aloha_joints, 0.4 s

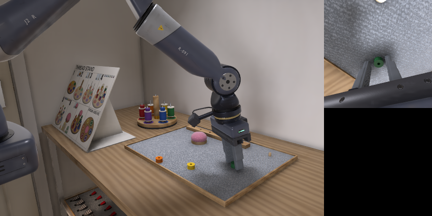R joints 38 69 61 2 40 -9, 538 -373 26, 15 -9 -99, 52 86 0, 33. Torso joints 589. Base. Camera -19 -650 333, 70 67 -25, 68 -73 -5
[0.671, 1.199, 1.065, 0.034, 0.705, -0.150, 0.30, 0.589, 0.000, 0.000, 0.000]

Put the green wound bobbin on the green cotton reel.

[0.671, 1.204, 1.061, 0.031, 0.704, -0.139, 0.30, 0.589, 0.000, 0.000, 0.000]
